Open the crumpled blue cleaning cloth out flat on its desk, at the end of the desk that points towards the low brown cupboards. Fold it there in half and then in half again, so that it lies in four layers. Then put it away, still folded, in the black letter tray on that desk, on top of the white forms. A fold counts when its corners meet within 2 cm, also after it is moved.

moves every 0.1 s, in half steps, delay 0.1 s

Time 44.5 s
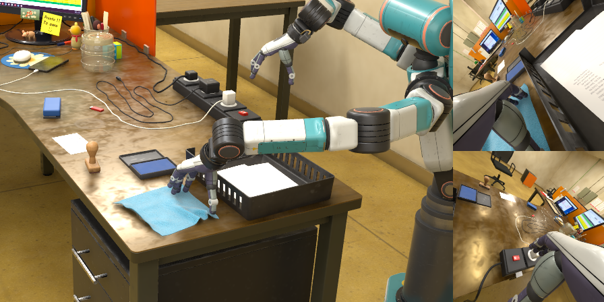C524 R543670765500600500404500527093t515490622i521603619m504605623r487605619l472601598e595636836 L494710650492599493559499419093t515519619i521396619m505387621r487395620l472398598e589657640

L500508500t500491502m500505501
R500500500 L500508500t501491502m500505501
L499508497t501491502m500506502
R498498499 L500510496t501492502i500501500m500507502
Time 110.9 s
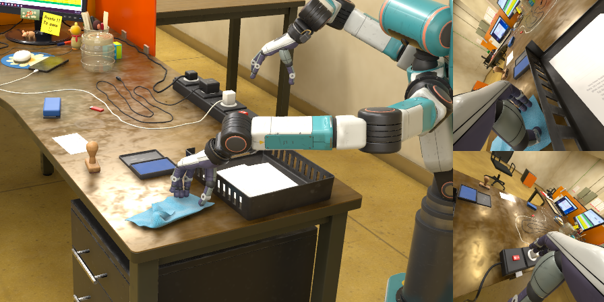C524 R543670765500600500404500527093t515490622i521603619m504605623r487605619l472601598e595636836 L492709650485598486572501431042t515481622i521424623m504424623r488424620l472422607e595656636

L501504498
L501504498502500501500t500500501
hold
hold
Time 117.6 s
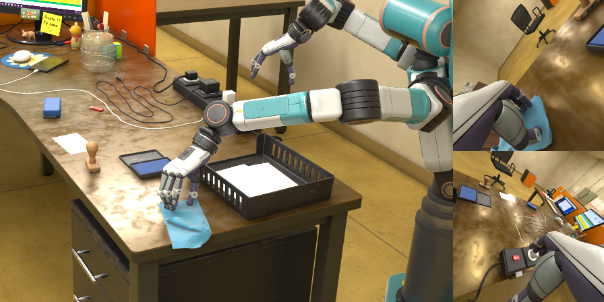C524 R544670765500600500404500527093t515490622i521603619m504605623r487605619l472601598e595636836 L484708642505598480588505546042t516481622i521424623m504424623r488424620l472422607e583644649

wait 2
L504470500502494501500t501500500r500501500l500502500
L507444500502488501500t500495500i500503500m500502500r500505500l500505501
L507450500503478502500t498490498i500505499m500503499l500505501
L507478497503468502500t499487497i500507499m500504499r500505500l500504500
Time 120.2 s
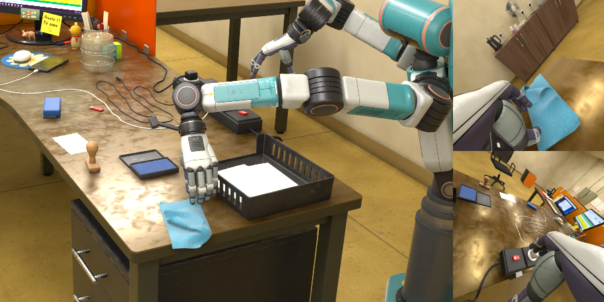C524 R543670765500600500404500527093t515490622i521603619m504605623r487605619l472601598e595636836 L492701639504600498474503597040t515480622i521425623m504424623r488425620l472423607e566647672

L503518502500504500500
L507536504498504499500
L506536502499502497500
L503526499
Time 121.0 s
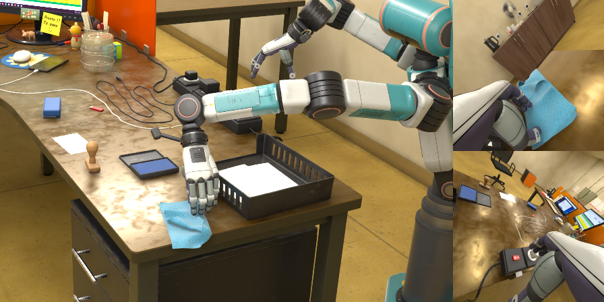C524 R543670765500600500404500527093t515490622i521603619m504605623r487605619l472601598e595636836 L493708640504600498477503597041t515480622i521425623m504424623r488425620l472423607e567648670

hold
L500502500
L500504500
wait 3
L501504498
hold
Lt501501501
hold
hold
L505506492500494500500
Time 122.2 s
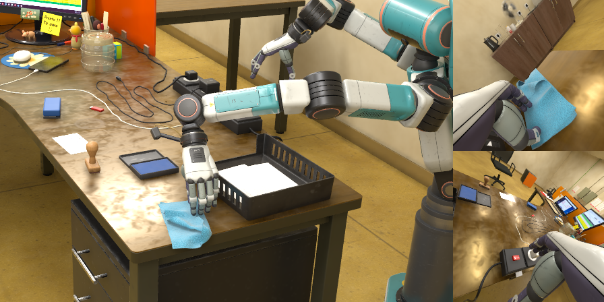C524 R544670765500600500404500527093t515490622i521603619m504605623r487605619l472601598e595636836 L492708640504600498477503597040t515480622i521425623m504424623r488425620l472423607e566648670

L515506476500484500500
L521506464498476499500
L522506462498474499500t501498500
L524506463499478497500
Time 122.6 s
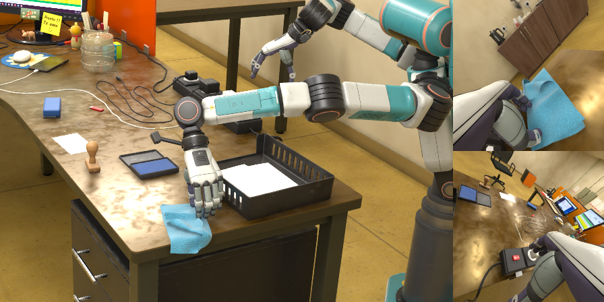C524 R544670765500600500404500527093t515490622i521603619m504605623r487605619l472601598e595636836 L495708635504600499465502593043t515483623i521425623m504424623r488425620l472423607e566650670

L525506461499484497500t501496499
L525506461498486499500
L524504463498486499500t501496499
L518504471498490499500t501496500
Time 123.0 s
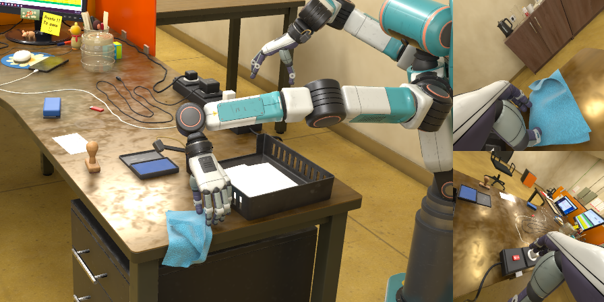C524 R543670765500600500404500527093t515490622i521603619m504605623r487605619l472601598e595636836 L501709626505600500452502588041t515481622i521425623m504424623r488425620l472423607e567653668

L510504485
Lt500497500
hold
hold
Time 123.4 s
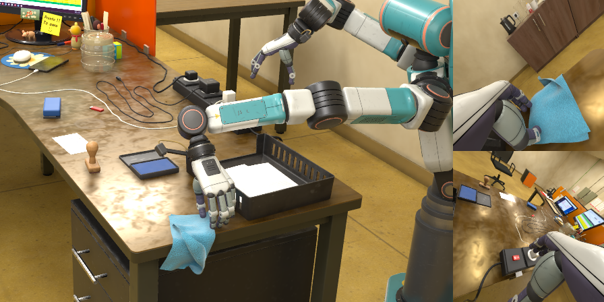C524 R543670765500600500404500527093t515490622i521603619m504605623r487605619l472601598e595636836 L502709625505600500451502587039t515479622i521425623m504424623r488425620l472423607e567653667

Lt500499500
hold
Lt500500501
hold
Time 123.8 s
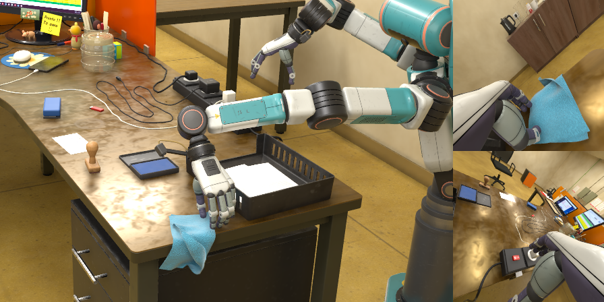C524 R543670765500600500404500527093t515490622i521603619m504605623r487605619l472601598e595636836 L502709624505600500451502587039t515479622i521425623m504424623r488425620l472423607e567653667

hold
hold
Lt500501500
hold
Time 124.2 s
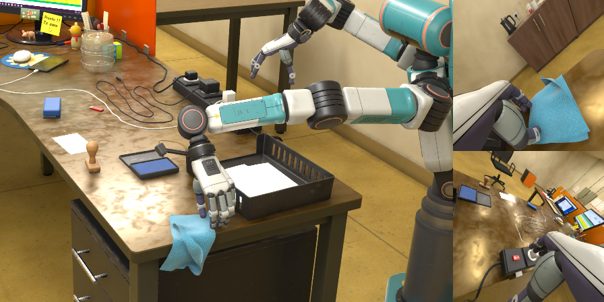C524 R543670765500600500404500527093t515490622i521603619m504605623r487605619l472601598e595636836 L502709624505600500451502587039t515479622i521425623m504424623r488425620l472423607e567653667

hold
hold
hold
hold
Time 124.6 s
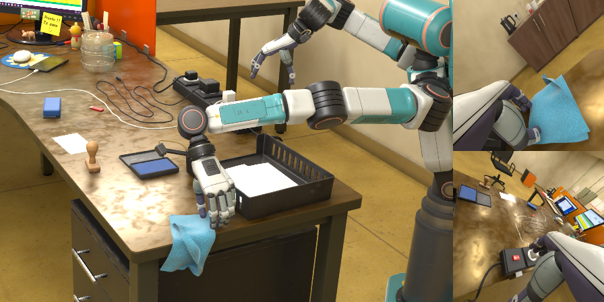C524 R543670765500600500404500527093t515490622i521603619m504605623r487605619l472601598e595636836 L502709624505600500451503587040t515479622i521425623m504424623r488425620l472423607e567653667

Lt500501500
hold
Lt500502500
Lt500502501
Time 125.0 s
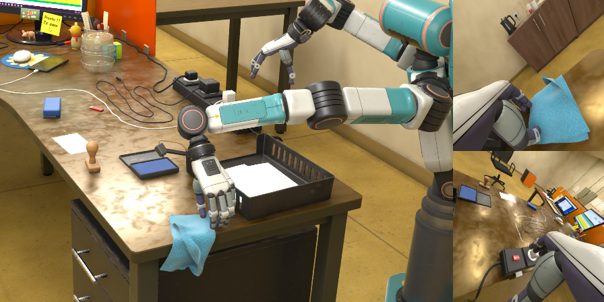C524 R543670765500600500404500527093t515490622i521603619m504605623r487605619l472601598e595636836 L502709624505600500451503587040t515479622i521425623m504424623r488425620l472423607e567653667

hold
hold
hold
L500504500495506497500
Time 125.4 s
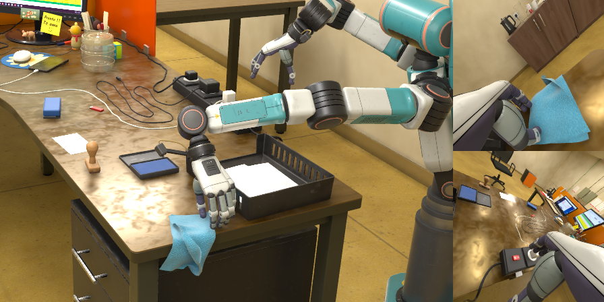C524 R544670765500600500404500527093t515490622i521603619m504605623r487605619l472601598e595636836 L502709624505600500451503587040t515479622i521425623m504424623r488425620l472423607e567653667

L500504500489514495500
L498504499491520496500t499502501
L497506498494524498500
L497508498496526500500
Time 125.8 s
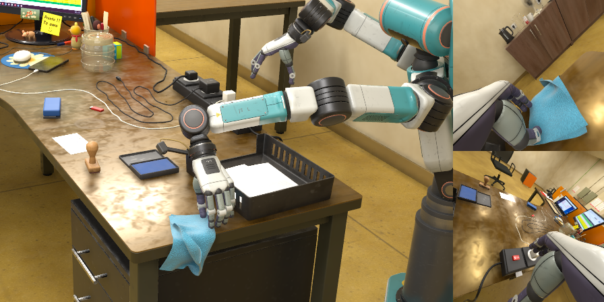C524 R544670765500600500404500527093t515490622i521603619m504605623r487605619l472601598e595636836 L501708624506600494461508592041t516480622i521425623m504424623r488425620l472423607e569650665

L497508498498526499500
L498508496498526499500
L498508496500524500500t498503500
L499508497506520502500
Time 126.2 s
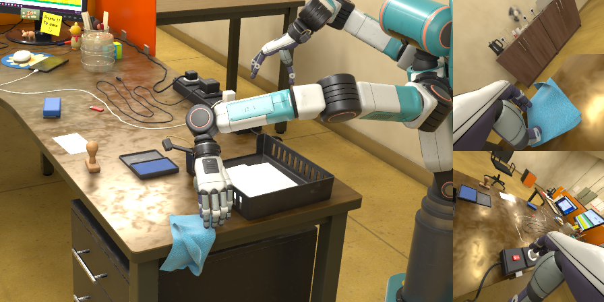C524 R544670765500600500404500527093t515490622i521603619m504605623r487605619l472601598e595636836 L500708624504600492481509598040t516479622i521425623m504424623r488425620l472423607e574645658

L500510496515516503500
L500508496513510501500t497503500
hold
hold
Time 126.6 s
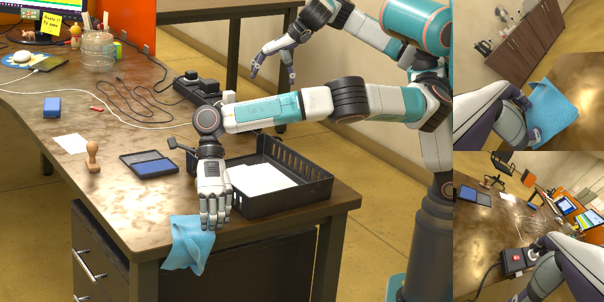C524 R544670765500600500404500527093t515490622i521603619m504605623r487605619l472601598e595636836 L500709623502600500488501599041t515481622i521425623m504424623r488425620l472423607e577645655

Lt498502501
hold
hold
Lt499502501
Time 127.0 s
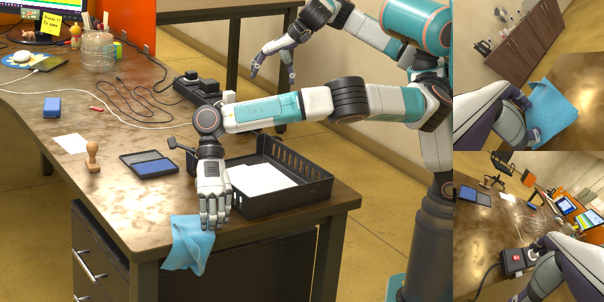C524 R543670765500600500404500527093t515490622i521603619m504605623r487605619l472601598e595636836 L500709623502600499488501599041t514480622i521425623m504424623r488425620l472423607e577645655

hold
hold
Lt499502500
hold
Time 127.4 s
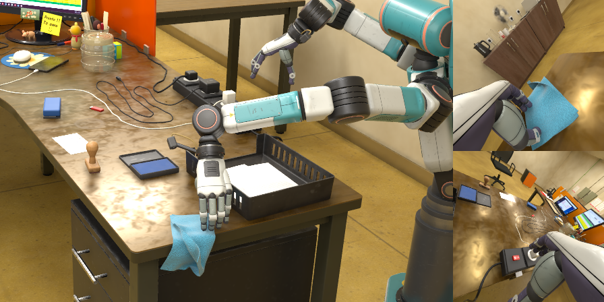C524 R543670765500600500404500527093t515490622i521603619m504605623r487605619l472601598e595636836 L500709623502600500488501599041t514480622i521425623m504424623r488425620l472423607e577645655

Lt500501500
hold
hold
hold
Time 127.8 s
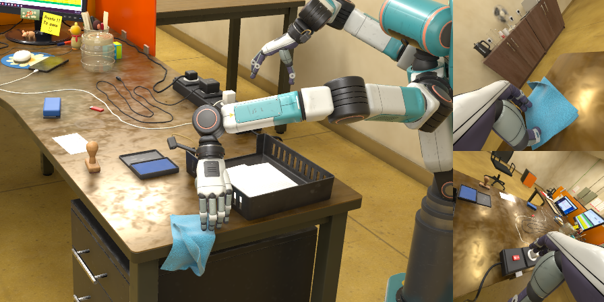C524 R543670765500600500404500527093t515490622i521603619m504605623r487605619l472601598e595636836 L500709623502600499488501599041t515480622i521425623m504424623r488425620l472423607e577645655

hold
hold
hold
L502504501501498498500t500501500
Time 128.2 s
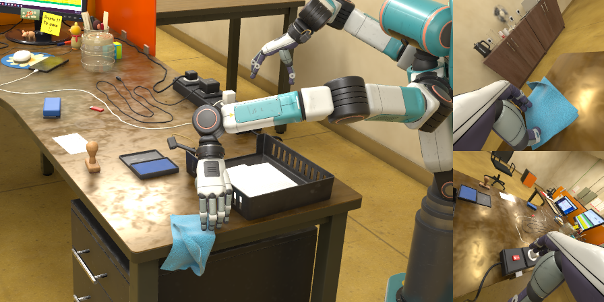C524 R543670765500600500404500527093t515490622i521603619m504605623r487605619l472601598e595636836 L500709623502600500488501599041t515480622i521425623m504424623r488425620l472423607e577645655

L503504502503490499500
L505504503503480499500
L507504504502476501500
L507504504499476502500
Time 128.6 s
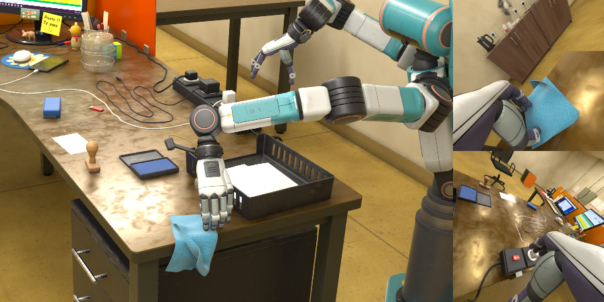C524 R543670765500600500404500527093t515490622i521603619m504605623r487605619l472601598e595636836 L500709624502600502476499597040t515480622i521425623m504425623r488425620l472423607e575646657

L507504504500474500500
L506506506500474500500
L507506504500476500500t500502501
L507504504500476500500t501502501
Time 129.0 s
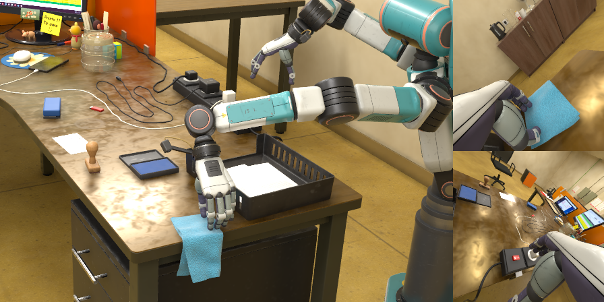C524 R543670765500600500404500527093t515490622i521603619m504605623r487605619l472601598e595636836 L502709625501600501461499592040t515480622i521425623m504425623r488425620l472423607e572648660

L507504504499474502500m499500500
L507506504499474502500
L507506504500476500500
L504506505498478499500
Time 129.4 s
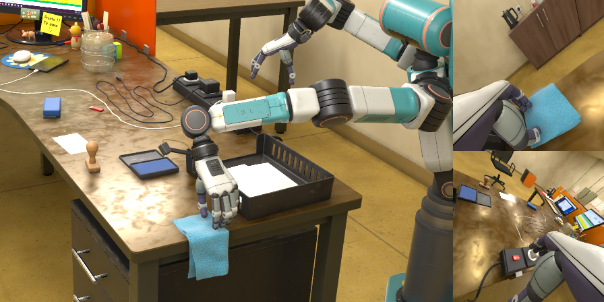C524 R544670765500600500404500527093t515490622i521603619m504605623r487605619l472601598e595636836 L503709625500600501444499583040t515480622i521425623m504425623r488425620l472423607e569651664

L502506504498486499500
hold
Lm501500500
Lt501503501
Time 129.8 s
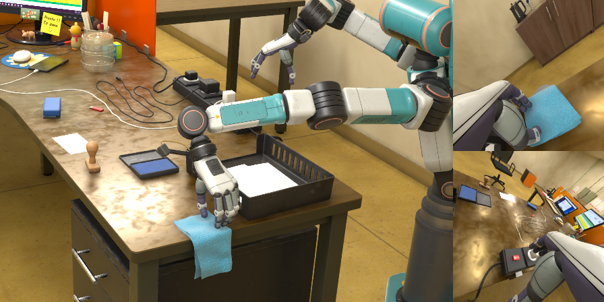C524 R544670765500600500404500527093t515490622i521603619m504605623r487605619l472601598e595636836 L503709626500600501438499578039t515479622i521425623m504425623r488425620l472423607e567653667

hold
hold
Lt500504501
hold
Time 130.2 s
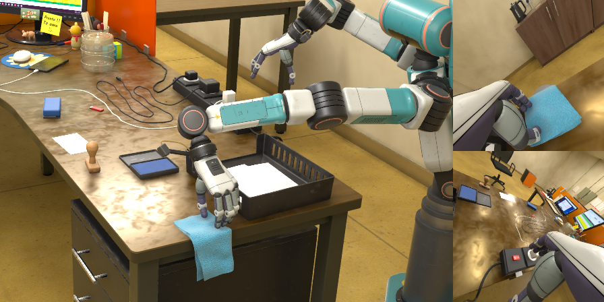C524 R544670765500600500404500527093t515490622i521603619m504605623r487605619l472601598e595636836 L503709626500600501438499578039t515479622i521425623m504425623r488425620l472423607e567653667

hold
hold
hold
Lt500505500
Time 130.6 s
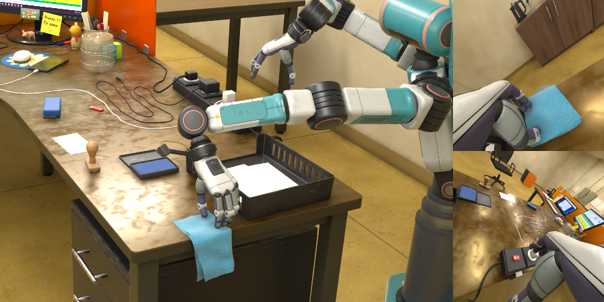C524 R544670765500600500404500527093t515490622i521603619m504605623r487605619l472601598e595636836 L503709626500600501438499578039t515479622i521425623m504425623r488425620l472423607e567653667

hold
hold
hold
hold
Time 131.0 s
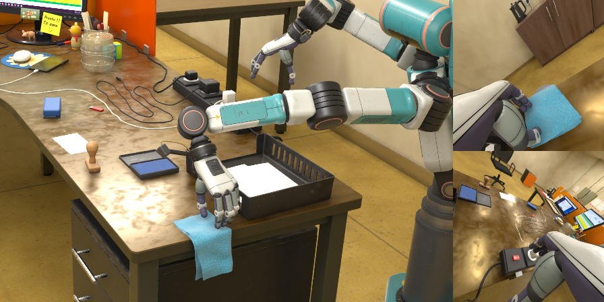C524 R544670765500600500404500527093t515490622i521603619m504605623r487605619l472601598e595636836 L503709626500600500438500578041t515481622i521425623m504425623r488425620l472423607e567654667

hold
Lm499499500
hold
Lt501503501
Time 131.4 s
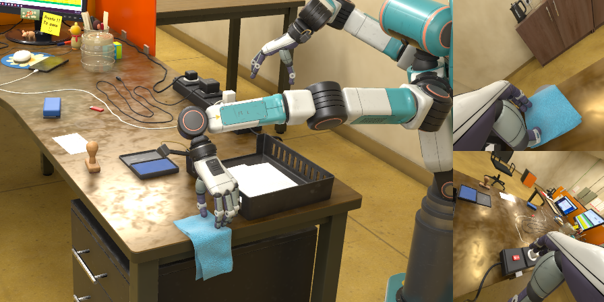C524 R544670765500600500404500527093t515490622i521603619m504605623r487605619l472601598e595636836 L503709626500600500438500578041t515481621i521425623m504425623r488425620l472423607e567654667

hold
hold
hold
Lt500503501
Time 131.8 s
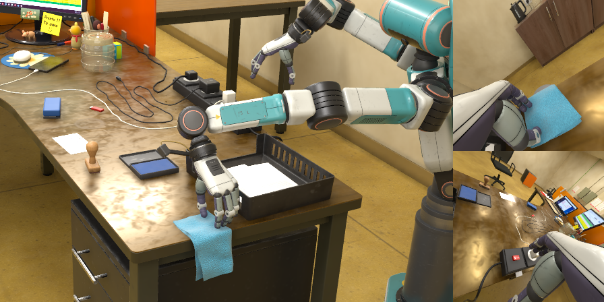C524 R544670765500600500404500527093t515490622i521603619m504605623r487605619l472601598e595636836 L503709626500600500438500578041t515480622i521425623m503425623r488425620l472423607e567654667

hold
hold
L496506509500502500500m501500500
L488506526500506500500
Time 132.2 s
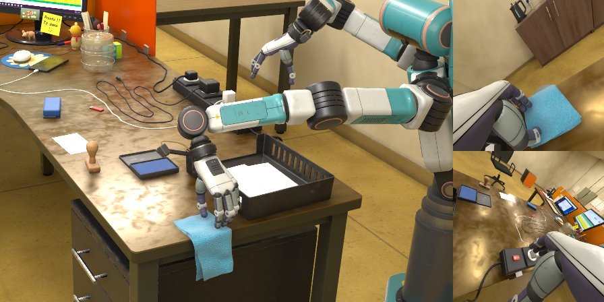C524 R544670765500600500404500527093t515490622i521603619m504605623r487605619l472601598e595636836 L503709626500600501438499578040t515480622i521425623m504425623r488425620l472423607e567653667

L482506536500510500500
L479506539500510500500t500503501
L481506540498508499500
L481506540498508499500
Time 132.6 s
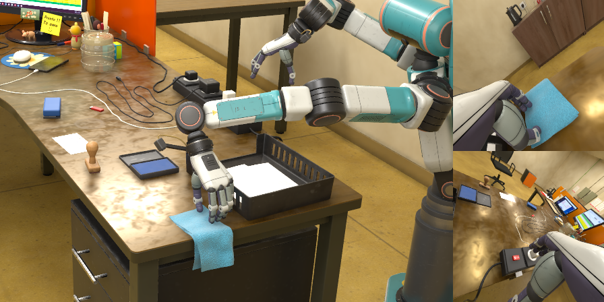C524 R544670765500600500404500527093t515490622i521603619m504605623r487605619l472601598e595636836 L500709633499600500443499582039t515479622i521425623m504424623r488425620l472423607e566652669

L479506539500508500500t500505501
L479506539500508500500t500506502
L479506539500506500500
L479506539500506500500
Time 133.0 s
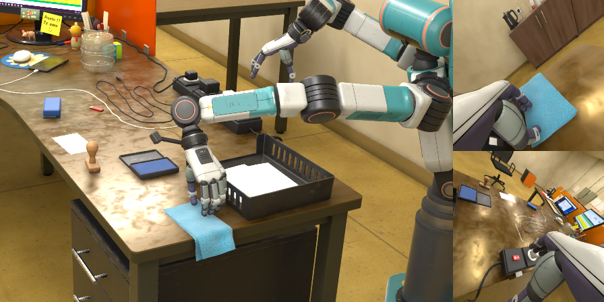C524 R544670765500600500404500527093t515490622i521603619m504605623r487605619l472601598e595636836 L496709641499600500447500585038t515478622i521425623m504425623r488425620l472423607e564652673

L486508529500506500500t500507501
L493508515
Lt500508501
Lt500508501
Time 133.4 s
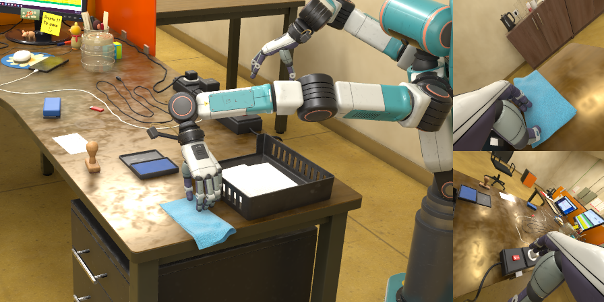C524 R544670765500600500404500527093t515490622i521603619m504605623r487605619l472601598e595636836 L493709645499600500449499586039t515479622i521425623m504425623r488425620l472423607e563652677

L501508503498500499500
hold
Lt500508500
L499508502
L500482496500500500500
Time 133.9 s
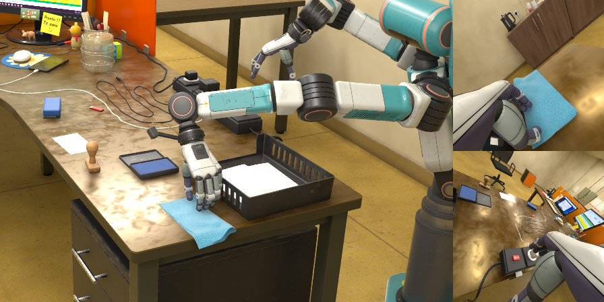C524 R544670765500600500404500527093t515490622i521603619m504605623r487605619l472601598e595636836 L493709645499600500449500586040t515480622i521425623m504425623r488425620l472423607e563652677

L505450489
L506442487502500501500t500499500
L504468493t500495500
Lt500494500
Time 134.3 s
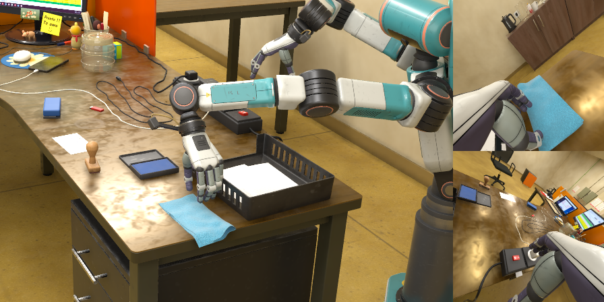C524 R544670765500600500404500527093t515490622i521603619m504605623r487605619l472601598e595636836 L494701644498600501449499586046t515486622i521425623m504425623r488425620l472423607e564649676

hold
hold
hold
L508488472507502514500t500502499i500498500m500497500r500497500l501498500
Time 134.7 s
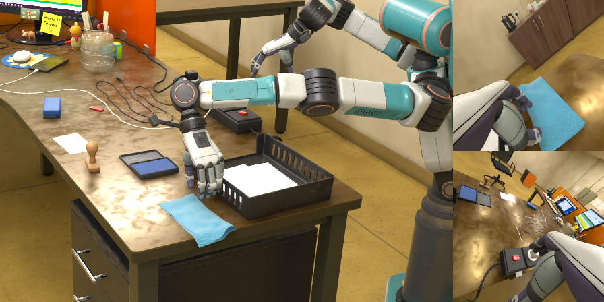C524 R543670765500600500404500527093t515490622i521603619m504605623r487605619l472601598e595636836 L494700643499600501449499586041t515480622i521425623m504425623r488425620l472423607e564648676

L518478447516502527500t500506499i500494500m500494500r500494500l500494499
L525478435519502529500t500509500i500491500m500491500r500491500l500491498
L525488433520502527500t500511500i500489500m500490500r500489500l500491498
R501500503 L520492436520504527500t500510500i500491500m500490500r500490500l500492497
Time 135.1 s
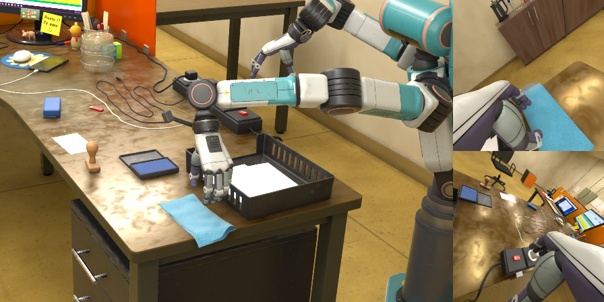C524 R544670764500600500404500526093t515490622i521603619m504605623r487605619l472601598e595636835 L498697630479597514453477585057t515489622i521416623m504416623r488416620l472414605e578641655

R500500504 L517492440520504527500
R501498503 L516494442519504526500t500503500
L518502443517502525500
L520528446512502518500
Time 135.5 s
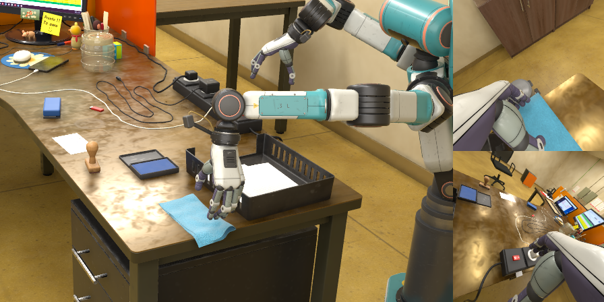C524 R543670765500600500404500527093t515490622i521603619m504605623r487605619l472601598e595636836 L500696618461587528462456582070t515495622i521410623m504410623r488409620l472410604e591645641

R502500501 L520550454506500509500
L513540473502500504500
R500500500 L507512490
hold
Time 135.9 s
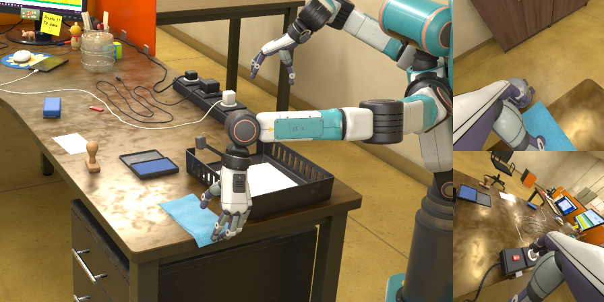C524 R543670765500600500404500527093t515490622i521603619m504605623r487605619l472601598e595636836 L503703612457585532465452580070t515495622i521410623m504410623r488409620l472409604e595650637

hold
L502524501
L502546504499498497500
L498548511
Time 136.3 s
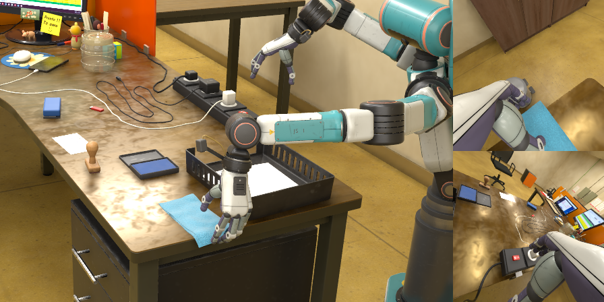C524 R543670765500600500404500527093t515490622i521603619m504605623r487605619l472601598e595636836 L503706612457585531464452580070t515495622i521410623m504410623r488409620l472409604e595650637

L491532521
L488516526
L485504526
L491500518
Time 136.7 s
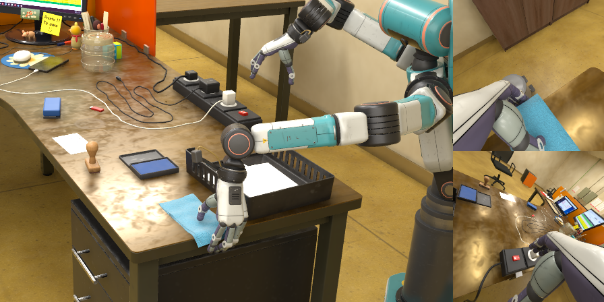C524 R543670765500600500404500527093t515490622i521603619m504605623r487605619l472601598e595636836 L501713616458585531464453580070t515495622i521410623m504410623r488409620l472409604e593652638

R503498499
L502498501
L501498498
L502498497502500501500
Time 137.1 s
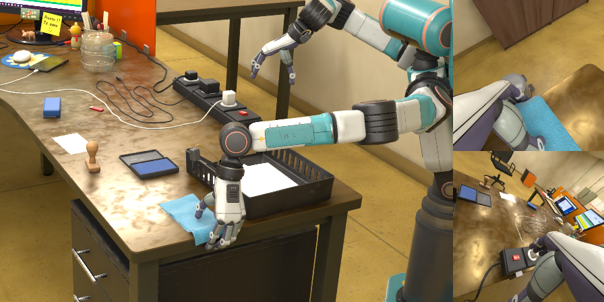C524 R544670765500600500404500527093t515490622i521603619m504605623r487605619l472601598e596636836 L500713618458585531464453580070t515495622i521410623m504410623r488409620l472409604e592651639

L503502495510500507500
L505504492518500509500
L507504490521500511500
L505504492523502512500
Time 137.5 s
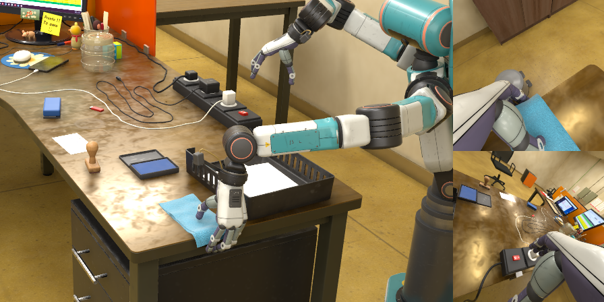C524 R543670765500600500404500527093t515490622i521603619m504605623r487605619l472601598e595636836 L501713617454580538466444576070t515495622i521410623m504410623r488409620l472409604e594653637

L504504493523502512500
R500498500 L503502495521502511500
L502500497
L501498498503500502500
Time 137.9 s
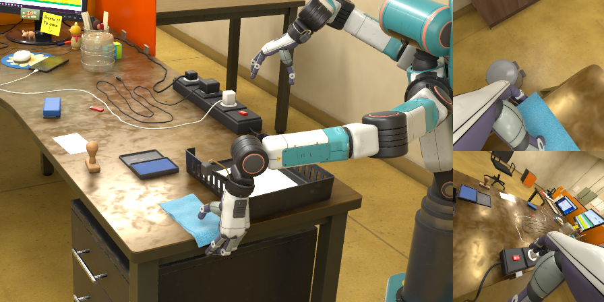C524 R543670765500600500404500527093t515490622i521603619m504605623r487605619l472601598e595636836 L501714616448569551472430566070t515495622i521410623m504410623r488409620l472409604e598657634

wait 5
L502500501
hold
hold
L502498501
hold
